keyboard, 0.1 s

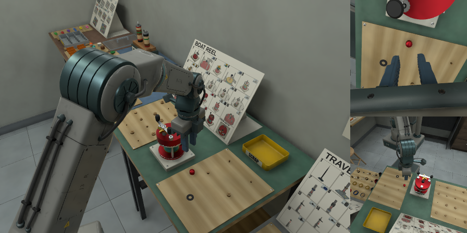R 13 601 633, -1 100 -1, 65 1 76, 29. Camera 731, -3 61 79, 100 5 0

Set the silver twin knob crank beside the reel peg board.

> a11 r16 w10 e2
